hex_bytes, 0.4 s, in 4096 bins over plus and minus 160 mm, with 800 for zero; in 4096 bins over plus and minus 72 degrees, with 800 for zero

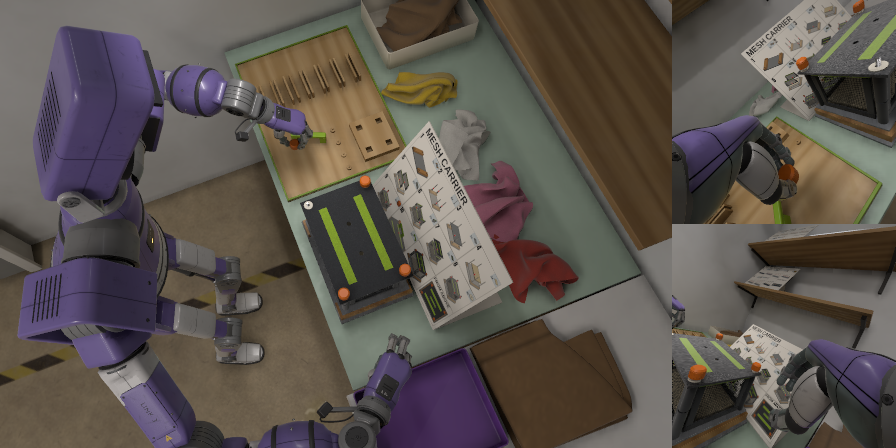R 50 1179 157, 10 84 54, 55 -50 67, 34, tips 15 23 124, 24 71 125, 6 71 125, -10 40 66. L -172 1272 703, 0 100 1, -100 0 -2, 17, tips 14 -29 125, 25 -61 126, 6 -62 125, -10 -41 58. Base. Camera 1414, -5 94 35, 100 5 0

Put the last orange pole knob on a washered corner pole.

800800800800800800A63800800800800800800800800800800800800B7E657565800800800F948008008008008008007F68027F48007F87F3800800800
